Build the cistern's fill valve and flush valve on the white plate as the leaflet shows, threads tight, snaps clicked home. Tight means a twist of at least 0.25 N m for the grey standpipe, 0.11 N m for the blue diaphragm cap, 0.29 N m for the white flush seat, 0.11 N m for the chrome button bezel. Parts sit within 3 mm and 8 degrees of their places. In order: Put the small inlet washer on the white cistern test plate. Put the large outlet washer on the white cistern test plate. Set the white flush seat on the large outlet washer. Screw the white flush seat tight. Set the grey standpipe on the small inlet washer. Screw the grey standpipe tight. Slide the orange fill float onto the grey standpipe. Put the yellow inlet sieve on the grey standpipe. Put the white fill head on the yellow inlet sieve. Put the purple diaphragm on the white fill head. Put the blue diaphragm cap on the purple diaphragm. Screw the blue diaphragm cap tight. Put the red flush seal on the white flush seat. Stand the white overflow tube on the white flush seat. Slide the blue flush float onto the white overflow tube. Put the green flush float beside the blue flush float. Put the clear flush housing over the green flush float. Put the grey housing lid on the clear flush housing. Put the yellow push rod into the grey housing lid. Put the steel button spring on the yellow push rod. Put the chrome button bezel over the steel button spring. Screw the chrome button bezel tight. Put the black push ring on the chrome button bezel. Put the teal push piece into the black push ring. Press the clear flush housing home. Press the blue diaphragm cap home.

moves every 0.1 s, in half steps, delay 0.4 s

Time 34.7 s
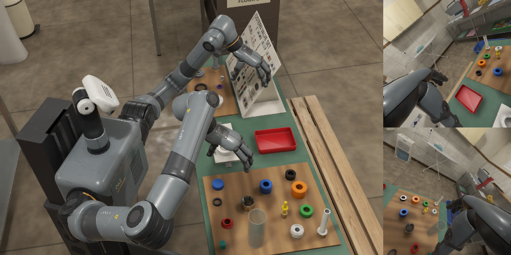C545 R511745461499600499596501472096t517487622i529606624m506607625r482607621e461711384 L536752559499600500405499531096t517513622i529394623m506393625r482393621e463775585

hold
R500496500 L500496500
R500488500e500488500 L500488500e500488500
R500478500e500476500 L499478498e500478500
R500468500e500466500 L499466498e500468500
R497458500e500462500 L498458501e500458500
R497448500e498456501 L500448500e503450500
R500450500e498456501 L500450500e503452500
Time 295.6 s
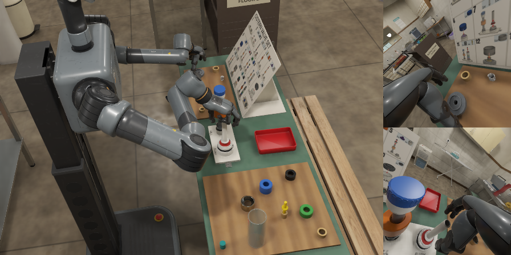C545 R511783541502600502598498481063t517507623i527587625m506587625r487540567e485729454 L484814668500600499460499408096t517513622i529394623m506393624r487459567e385761629

R551538423500522503500e479500449
R552552424500522503500e478506459
R552558427498520501500e480508468
R551558430498520501500e480508472
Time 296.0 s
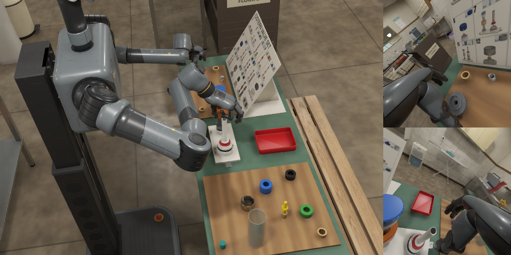C545 R514777535502600501596498473063t517507623i527587625m506587625r487540567e485726451 L484814669500600499460499408096t517513622i529394623m506393624r487459567e385760629

R552558432500522500500e484506477
R551558433500522500500
R550560428498520501500
R548558429500520500500
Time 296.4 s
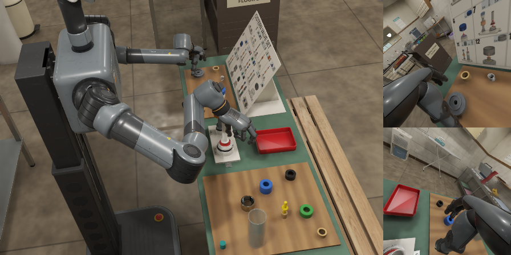C545 R527789516500600500590500457063t517507623i527587625m506587625r487540567e479727441 L484814668500600499460499408096t517513622i529394623m506393624r487459567e385761629

R544554435500520500500
R540548442500518500500
R531536457500514500500e500504503
R521524471500510500500
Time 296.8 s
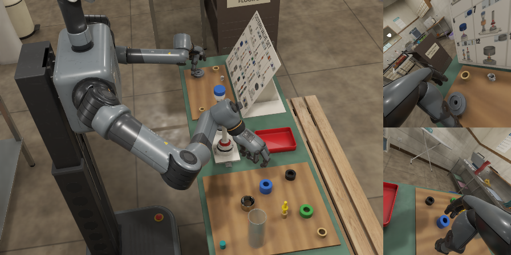C545 R536801503499600500583501445063t517507623i527587625m506587625r487540567e477729438 L484814668500600499460499408096t517513622i529394623m506393624r487459567e385761629

R510510483
hold
R500498500
R500500500
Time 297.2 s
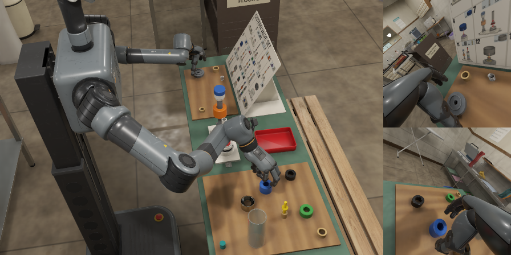C545 R544810492498600500576501435063t517507623i527587625m506587625r487540567e475731438 L484814668500600499460499408096t517513622i529394623m506393624r487459567e385761629

R500504500
R501520502
R501536502
R498538501
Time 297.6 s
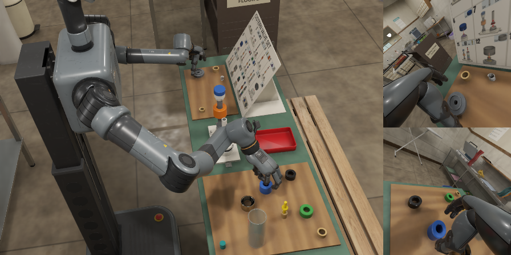C545 R545811491499600500575501434063t517507623i527587625m506587625r487540567e475731438 L484814668500600499460499408096t517513622i529394623m506393624r487459567e385761629

R498530501499500498500
R498516501
hold
hold
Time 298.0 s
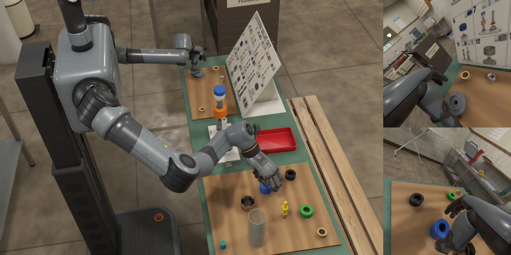C545 R545817491498600500575501434063t517507623i527587625m506587625r487540567e475735440 L484814668500600499460499408096t517513622i529394623m506393624r487459567e385761629

hold
hold
Rt500504500i500498500m500497500
Rt500506500i500496500m500495500
Rt500506500m500495500
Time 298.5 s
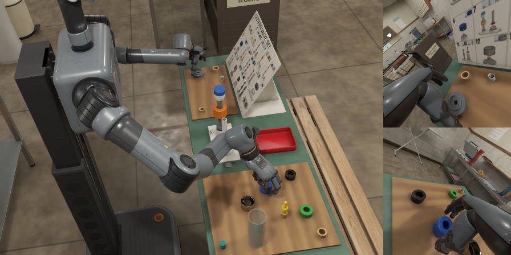C545 R545819491499600499575500434063t517507623i527587625m506587625r487540567e475736441 L484814668500600499460499408096t517513622i529394623m506393624r487459567e385761629

Rt500505500i500496500m500495500
Rt500504500i500495500m500495500
Rt500504500m500495500
Rt500504500i500495500m500495500
Rt500504500i500495500m500495500
Ri500495500m500495500
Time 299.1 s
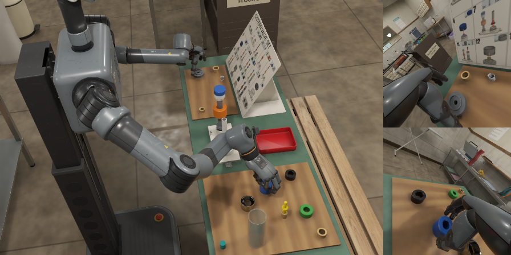C545 R545819491499600499575500434050t517514623i527581625m506580625r487540567e475736441 L484814668500600499460499408096t517513622i529394623m506393624r487459567e385761629

Rt500503500i499494500m500494500
Rt500501500i500499500m500499500
Rt500507499i500497499m500498499r500500499
Rt501513498i500495499m500496498r500500497
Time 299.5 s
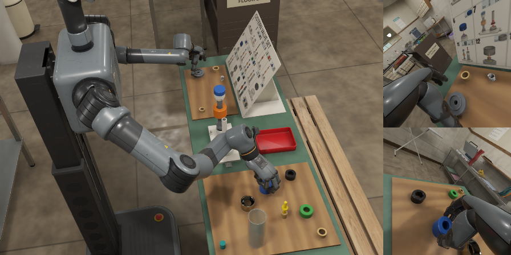C545 R545819491499600499575500434041t517517623i526575625m506574625r487540567e475736441 L484814668500600499460499408096t517513622i529394623m506393624r487459567e385761629

Rt501517497i499493498m500493497
Rt501515498m500493498r500500497
R500496500t501516497i499491499m500492498r500500497
R500482500r500500497
R500462500500498500500t502516497r500500497
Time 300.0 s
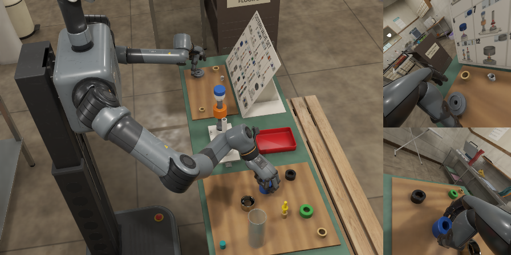C545 R545819491499600499575500434038t517519623i526574625m506573624r487540565e475736441 L484814668500600499460499408096t517513622i529394623m506393624r487459567e385761629

R496442505500492500500r500500497e505468479
R490426514500488500500
R481416525498484501500r500501497
R473414541500482503500
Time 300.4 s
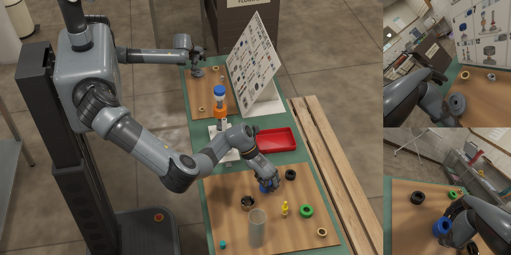C545 R545816491499600499575500434038t516519623i526574625m506573624r487540561e475735441 L484814668500600499460499408096t517513622i529394623m506393624r487459567e385761629

R465418554501480502500e509468496
R459424563500480500500r500501499e513472505
R452434571498480501500e516486516
R450442574498482501500e518494522
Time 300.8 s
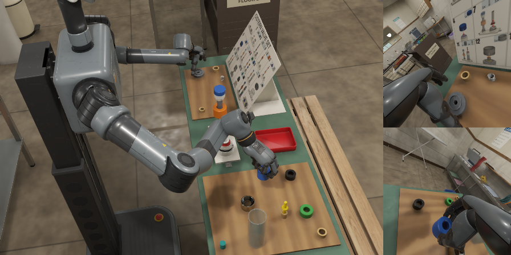C545 R541798497499600499582500443038t517519623i526574625m506572624r487541558e476727435 L484814668500600499460499408096t517513622i529394623m506393624r487459567e385761629

R446448577501482502500e521494529
R446452577501480502500e521496534
R446452580500480500500e524496542
R446454577500480500500e525496546
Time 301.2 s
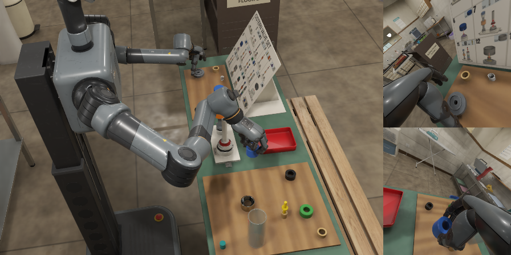C545 R531783511500600499590500456038t517519623i526574625m506572624r487542557e479723438 L484814668500600499460499408096t517513622i529394623m506393624r487459567e385761629

R448460576498482501500e525498553
R451468573500484503500e522500553
R463488558501486502500
R473506538500490500500
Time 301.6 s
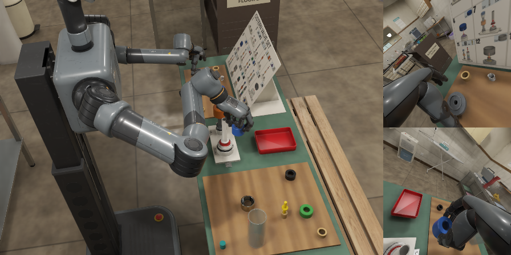C545 R520773528500600499595500470038t517519623i526574625m506572624r487542557e484722446 L484814668500600499460499408096t517513622i529394623m506393624r487459567e385761629

R485510518500494500500
hold
hold
hold
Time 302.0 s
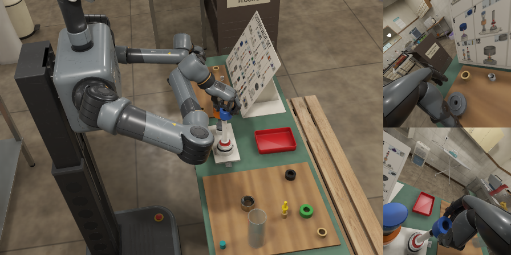C545 R511770541499600498598500480038t517519623i526574625m506572624r487542557e487723456 L484814669500600499460499408096t517513622i529394623m506393624r487459567e385760629

hold
hold
R501510502
R500520503503500500500
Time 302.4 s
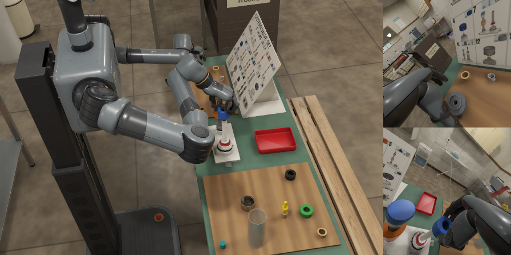C545 R511770541499600498598501481038t517519623i526574625m506572624r487542557e487723456 L484814668500600499460499408096t517513622i529394623m506393624r487459567e385760629

R500522503
R501518502
R498516501
R498512501
R500506500
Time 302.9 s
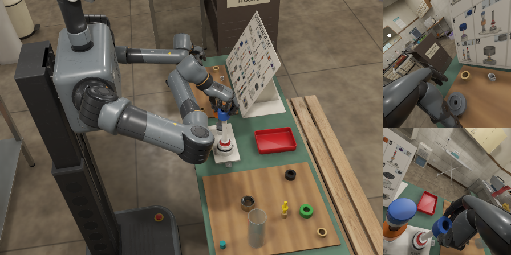C545 R511773542499600499598501481038t517519623i526574625m506572624r487542557e487724456 L484814668500600499460499408096t517513622i529394623m506393624r487459567e385760629

R500502500
hold
hold
hold
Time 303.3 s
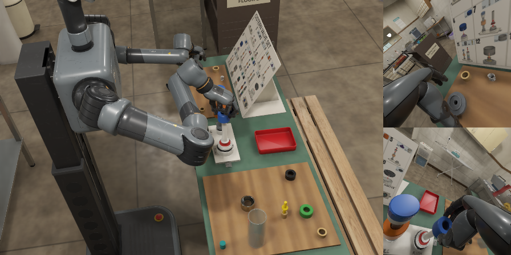C545 R511776542499600500598501481038t517519623i526574625m506572624r487542557e486726456 L484814668500600499460499408096t517513622i529394623m506393624r487459567e385760629

hold
hold
R500498500
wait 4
R499510498
R499524498
R500538500
R500548500e497512502
R500558500e495516503
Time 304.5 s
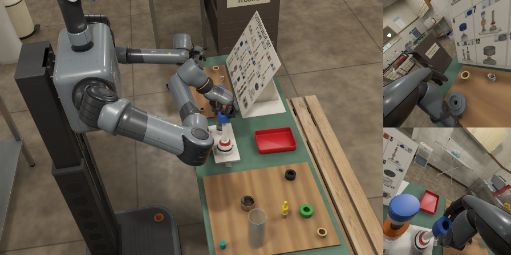C545 R511776542499600500598501481038t517519623i526574625m506572624r487542557e486726456 L484814668500600499460499408096t517513622i529394623m506393624r487459567e385760629

R502564499e492520503
R499562498e491522504
R499552498e493518505
R500540500
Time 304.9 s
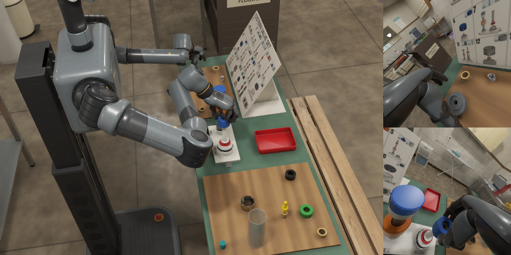C545 R511785542499600499598501481038t517519623i526574625m506572624r487542557e485729457 L484814668500600499460499408096t517513622i529394623m506393624r487459567e385761629

R499530498
R497522500
R499516498
R500508500
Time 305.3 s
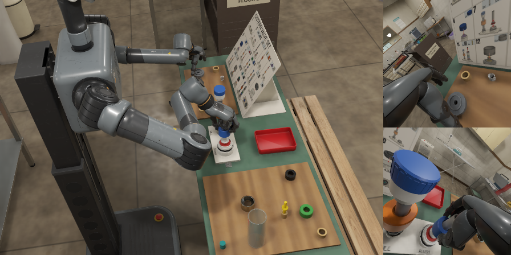C545 R511798542499600499598501481038t517519623i526574625m506572624r487542557e484733458 L484814668500600499460499408096t517513622i529394623m506393624r487459567e385761629

hold
hold
hold
Rt501508499i500496499m500497499
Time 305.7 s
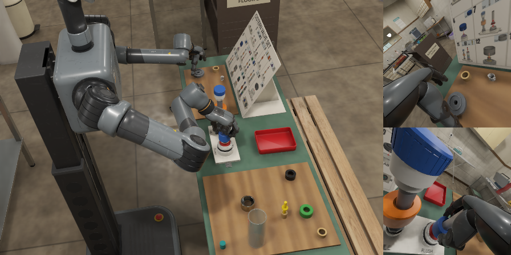C545 R511802542499600499598501481038t517519623i526574625m506572624r487542557e483735458 L484814668500600499460499408096t517513622i529394623m506393624r487459567e385761629

Rt501500500i500499500m500499500
Rt500499500i500501500m500501500
Rt500499500i500502500m500502500
Rt500499500i500502500m500503500
Rt500498500i500503500m500503500
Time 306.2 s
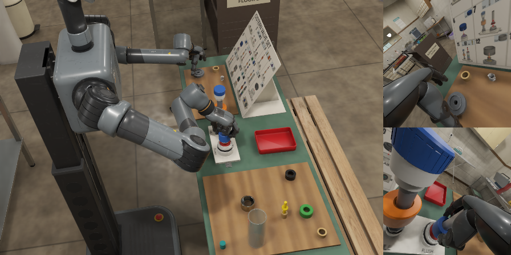C545 R511802542499600500598501481039t517518623i526575625m506573624r487542557e483735458 L484814668500600499460499408096t517513622i529394623m506393624r487459567e385761629

Rt500492500i501508500m500509500r500499504
Rt500490500i501510500m500511500r500498506
Rr500498506
Rm500505500r500499506
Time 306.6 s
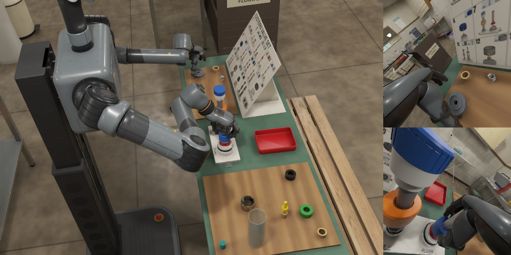C545 R511802542499600500598501481043t517517623i526577625m506575625r487542557e483735458 L484814668500600499460499408096t517513622i529394623m506393624r487459567e385761629

hold
hold
R499490498r500500501
R497470500r500500501
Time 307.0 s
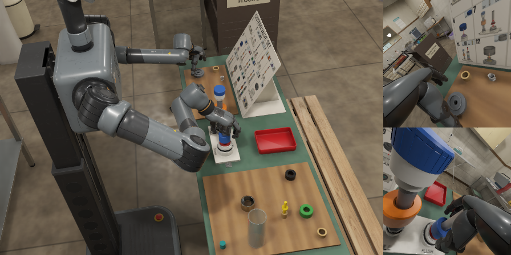C545 R511802542499600500598501481062t517507624i527586625m506586625r487540563e483735458 L484814668500600499460499408096t517513622i529394623m506393624r487459567e385761629

R497452500
R500440500e510474498
R503434500
R501432502
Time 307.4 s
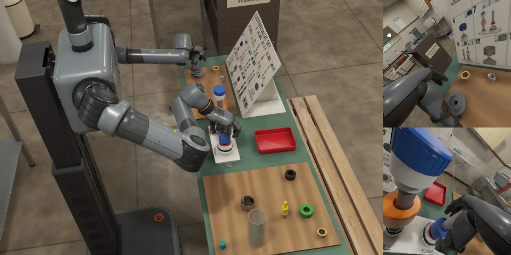C545 R511799542499600500598501481064t517506623i527587625m506587625r487540566e483734457 L484814668500600499460499408096t517513622i529394623m506393624r487459567e385761629

R502432499
R505428494500504500500
R522442475500508500500e506470484
R545470449498510501500
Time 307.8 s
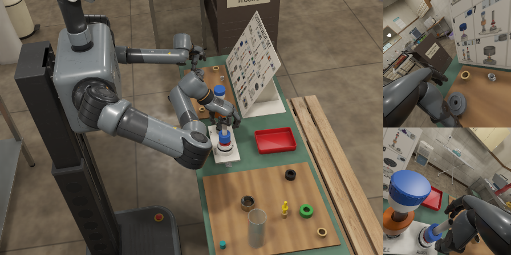C545 R511786542499600500598501481064t517506623i527587625m506587625r487540567e485729456 L484814668500600499460499408096t517513622i529394623m506393624r487459567e385761629

R563498429498514501500
R569524420500514500500
R567536418499514498500e477494450
R564540421499514498500e480492458
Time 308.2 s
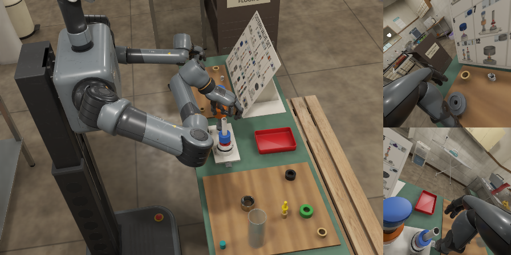C545 R514774539499600500597501477064t517506623i527587625m506587625r487540567e486725454 L484814669500600499460499408096t517513622i529394623m506393624r487459567e385761629

R564540424500514500500
R566540424500514500500
R568538423500516500500
R566540424502516499500
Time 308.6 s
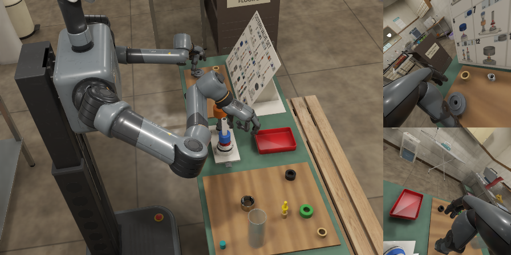C545 R528779521499600499594501467064t517506623i527587625m506587625r487540567e482722443 L484814668500600499460499408096t517513622i529394623m506393624r487459567e385761629

R565540425500514497500e492500489
R566542424499514498500e495498493
R567540421499514498500
R564538421500514500500
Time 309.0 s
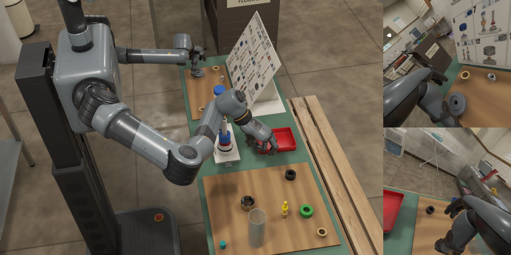C545 R544789503498600500589502455064t517506623i527587625m506587625r487540567e478723436 L484814668500600499460499408096t517513622i529394623m506393624r487459567e385761629

R565536422502514499500
R566536424500514497500
R562540428499514498500
R557544431500514500500e515516531
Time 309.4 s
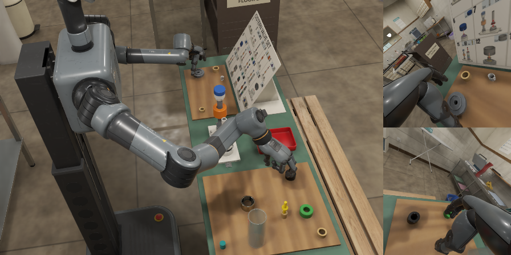C545 R556797488498600499585501448064t517506623i527587625m506587625r487540567e477723435 L484814668500600499460499408096t517513622i529394623m506393624r487459567e385761629

R545546446500512500500
R531542464499510498500
R516530481
R507514495
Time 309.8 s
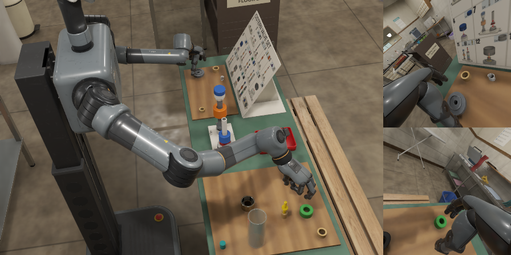C545 R570805471498600500579502439064t517506623i527587625m506587625r487540567e478726439 L484814668500600499460499408096t517513622i529394623m506393624r487459567e385761629

hold
R498500501
hold
R499512498
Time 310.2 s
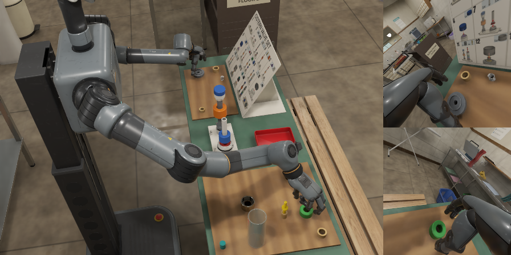C545 R576813464498600500575501434064t517506623i527587625m506587625r487540567e480730445 L484814668500600499460499408096t517513622i529394623m506393624r487459567e385761629

R500534497499502498500
R500546497
R500544500
R501528502
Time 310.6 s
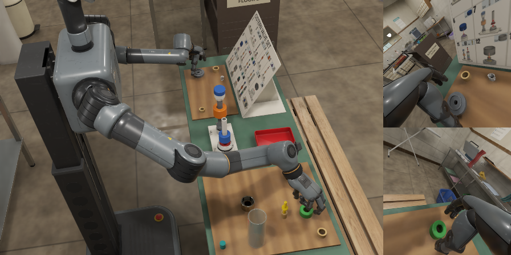C545 R576814464498600500575501434064t517506623i527587625m506587625r487540567e480731446 L484814668500600499460499408096t517513622i529394623m506393624r487459567e385761629

hold
hold
R499500498
hold
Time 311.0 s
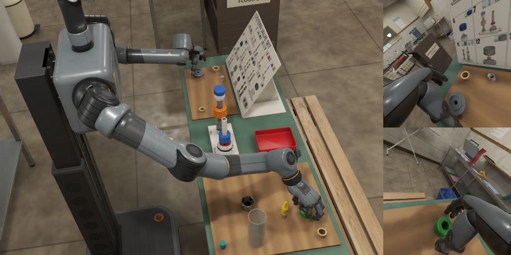C545 R576823464499600499575500434064t517506623i527587625m506587625r487540567e480736451 L484814668500600499460499408096t517513622i529394623m506393624r487459567e385761629

Rt500506500i500496500m500495500
hold
Rm500495500
Rt500504500i500496500m500495500
Rt500504500i500496500m500495500
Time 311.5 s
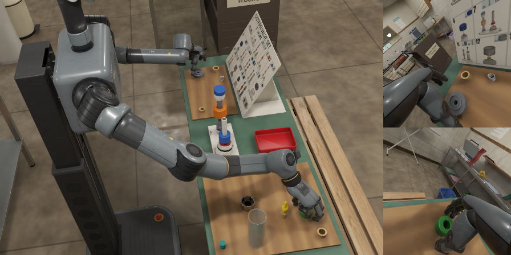C545 R576823464499600499575500434064t517506623i527587625m506587625r487540567e480736451 L484814668500600499460499408096t517513622i529394623m506393624r487459567e385761629

Rt500504500i500496500m500495500
Rt500504500i500495500m500495500
Rt500504500i500495500m500495500
Rt500504500i499494500m500495500
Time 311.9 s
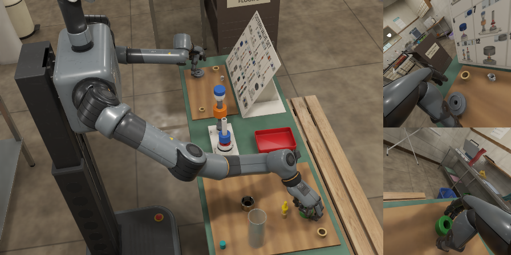C545 R576823464499600499575500434052t517513623i527582625m506580625r487540567e480736451 L484814668500600499460499408096t517513622i529394623m506393624r487459567e385761629

Rt500504500i499494500m500498500
Rt500499500i500497500m500500499
Rt500506499i500497499m500497499r500500499
Rt501512498i500495498m500494498r500500497
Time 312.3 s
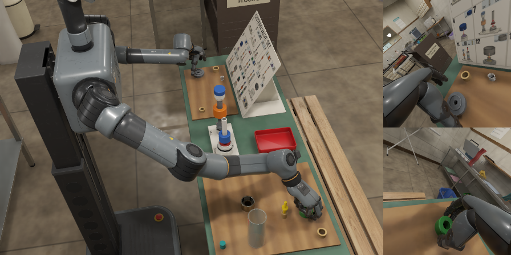C545 R576823464499600499575500434042t517517624i526576625m506575625r487540567e480736451 L484814668500600499460499408096t517513622i529394623m506393624r487459567e385761629

Rt501515498i500494499m500493499
Rt501511498i500495499m500495499r500500497
R500490500t501512499i500494500m500494499r500500497
R500472500i499493499r500500497
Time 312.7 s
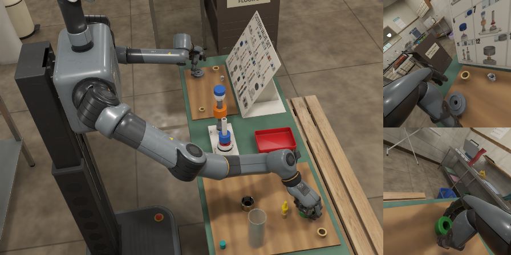C545 R576823464499600499575500434041t517516624i526574625m506574624r487540567e480736451 L484814668500600499460499408096t517513622i529394623m506393624r487459567e385761629

R495454506502496499500t501512498r500500497
R483442517500492500500r500500497e497462453
R470436533500490500500t501514498m500493498
R456434553501488502500t501515498i499492499r500501498
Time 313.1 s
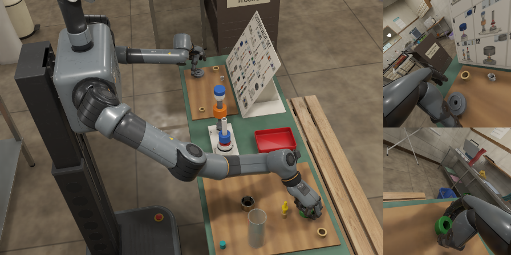C545 R576822464499600499575500434039t517518623i526574625m506573625r487540563e480736451 L484814668500600499460499408096t517513622i529394623m506393624r487459567e385761629

R444442566501486502500t501516497i499492498r500501498
R438450572501486502500
R437458574500486503500m500492498r500501499e495478482
R437460574498486501500
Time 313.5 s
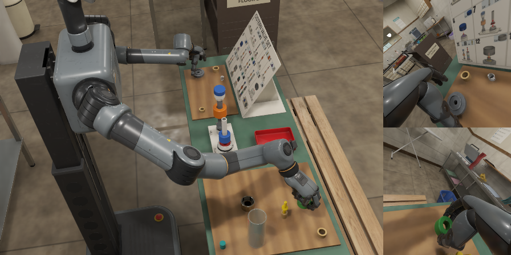C545 R572809469500600499579500438038t517518624i526573625m506573625r487540559e478727439 L484814668500600499460499408096t517513622i529394623m506393624r487459567e385761629

R436462572500486500500
R434464573501486502500r500501499
R435464575500486503500
R435460578500486503500e511492512
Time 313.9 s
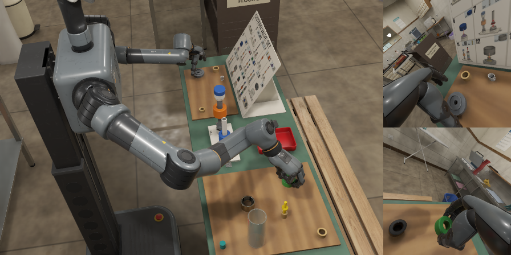C545 R561799482500600499584500446038t517518624i526573625m506573625r487541557e477724435 L484814668500600499460499408096t517513622i529394623m506393624r487459567e385761629

R438458578501486502500e513492515
R438460575500486500500e515498521
R437462574498486501500e517498525
R435462575501486502500
